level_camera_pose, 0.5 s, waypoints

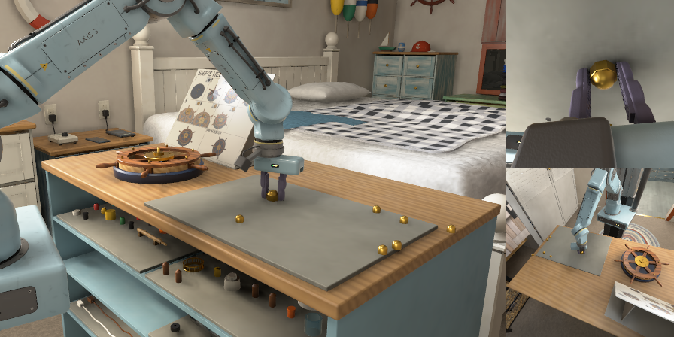R 36 309 970, -1 100 0, 91 1 -41, 28. Base. Camera 332, 0 25 97, 100 -1 0
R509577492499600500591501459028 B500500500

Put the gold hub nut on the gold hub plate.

R509575492499600500592501460000
